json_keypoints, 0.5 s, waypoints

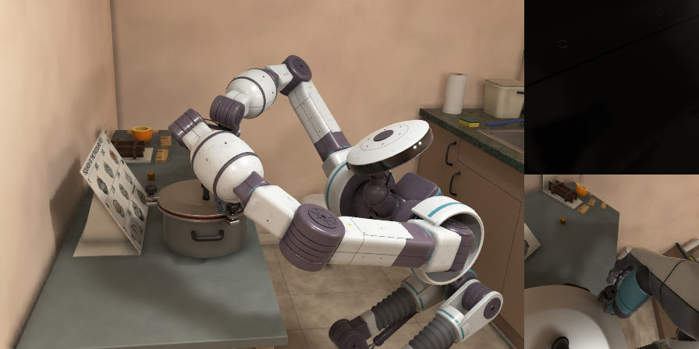R 537 -395 180, 0 0 -100, -48 -88 0, 39, tips 22 28 153, 34 87 154, 9 87 154. L 626 -112 181, 0 0 -100, 100 2 0, 40, tips 21 -28 154, 34 -88 155, 9 -88 155. Base. Camera 1144 1121 762, -41 -84 -34, -90 43 4
{"right": {"points": [537.1, -395.0, 300.3, 551.2, -368.9, 180.4, 522.5, -420.7, 180.3], "thumb": [21.7, 27.5, 152.8], "index": [34.1, 86.9, 154.1], "middle": [8.7, 87.4, 154.1]}, "left": {"points": [625.8, -111.5, 301.2, 655.9, -111.0, 181.2, 596.0, -112.1, 181.2], "thumb": [20.9, -27.7, 153.7], "index": [33.6, -87.9, 154.9], "middle": [8.9, -88.2, 154.8]}, "base": [0.0, 0.0, 0.000]}

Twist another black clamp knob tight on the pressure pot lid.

{"right": {"points": [536.5, -395.3, 300.9, 522.5, -368.9, 181.0, 549.9, -421.1, 180.8], "thumb": [21.5, 27.6, 152.7], "index": [34.1, 87.0, 154.1], "middle": [8.7, 86.7, 154.0]}, "left": {"points": [626.3, -111.4, 301.6, 642.0, -85.7, 181.6, 610.1, -136.4, 181.5], "thumb": [21.1, -27.3, 153.7], "index": [33.5, -88.4, 154.9], "middle": [8.4, -88.3, 154.8]}, "base": [0.1, 0.0, 0.000]}
